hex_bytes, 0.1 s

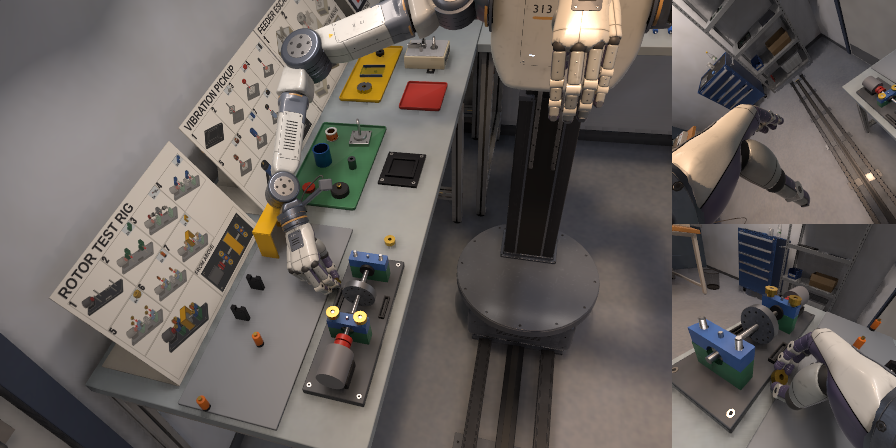R -156 925 700, 43 88 -21, -10 -19 -98, 16, tips 15 30 124, 23 60 125, 6 62 125, -10 43 56, -22 42 51. L 237 462 640, 0 100 0, 31 0 95, 96, tips 15 12 123, 21 -106 124, 4 -106 125, -13 -107 122, -28 -104 102. Base. Camera 948, -12 73 68, 99 16 0

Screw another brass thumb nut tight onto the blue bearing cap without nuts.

84F81B76C80680A7D3FBF800800800800800800800800800800800800800800800800800800800800800000800800800800800800800800800800800800800800800800800800
